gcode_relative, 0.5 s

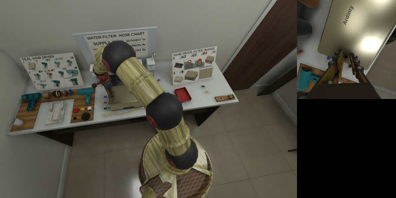R 671 118 128, 0 0 -100, -100 -5 0, 20. Head -32 59. Camera 39 158 987, 43 -27 -86, -52 -85 0

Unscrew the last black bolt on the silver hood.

G91 G1 X1.0 Y1.7 Z-1.2 A-0.1 B-0.2 C-59.1 S0.0
